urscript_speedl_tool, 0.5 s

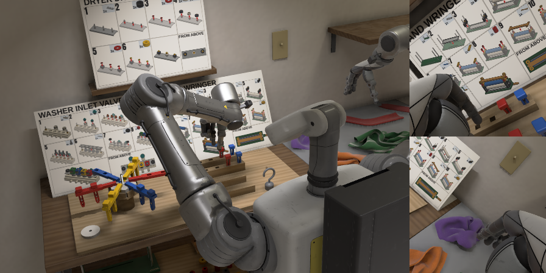R 486 576 1475, 0 100 0, -46 0 89, 104, tips 9 -10 133, 25 112 135, 7 113 135, -11 113 131. L -14 696 1427, -1 100 -1, 47 0 -88, 14, tips 15 -30 134, 17 -72 136, 7 -47 80, -11 -44 71. Base. Camera 826, -3 42 91, 100 8 0

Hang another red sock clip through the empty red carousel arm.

speedl(in_tool([0.000, 0.000, 0.000, 0.00, 0.00, 0.00]), a=5) # right
rq_move(0) # right
set_thumb([0.000, 0.000, 0.000]) # right
set_index([0.000, 0.000, 0.000]) # right
set_middle([0.000, 0.000, 0.000]) # right
set_ring([0.000, 0.000, 0.000]) # right
speedl(in_tool([0.063, 0.024, 0.034, 0.00, 0.01, 0.24]), a=5) # left
rq_move(221) # left
set_thumb([0.000, 0.000, 0.000]) # left
set_index([0.000, 0.000, 0.000]) # left
set_middle([0.000, 0.000, 0.000]) # left
set_ring([0.000, 0.000, 0.000]) # left
set_base([0.000, 0.000, 0.000])
